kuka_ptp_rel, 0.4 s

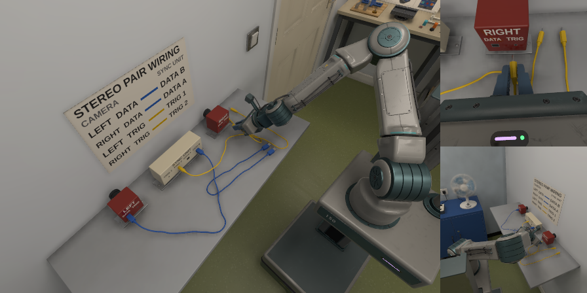R joints 140 56 71 129 -130 44 -84, 129 -536 64, 14 -70 -70, -98 -20 0, 12. Torso joints 585. Base. Camera 630 -76 821, -40 -46 -80, -72 70 -4

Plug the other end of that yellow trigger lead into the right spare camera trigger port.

PTP_REL {A1 -1.96, A2 0.27, A3 -0.55, A4 -1.23, A5 1.10, A6 3.05, A7 2.65}
GRIP(0.0)
